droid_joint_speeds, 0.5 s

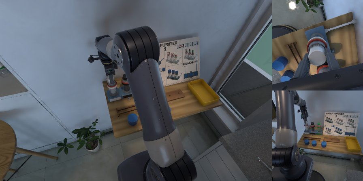R joints -11 44 65 0 71 102, 589 105 169, 0 0 -100, 100 -1 0, 37. Torso joints 547. Base. Head -17 50. Camera 15 131 719, 62 -19 -76, -30 -95 0

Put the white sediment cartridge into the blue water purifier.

[0.00, 0.03, 0.02, 0.00, -0.05, 0.00, 0.72, 0.000, 0.000, 0.000, 0.000, 0.00, 0.00]
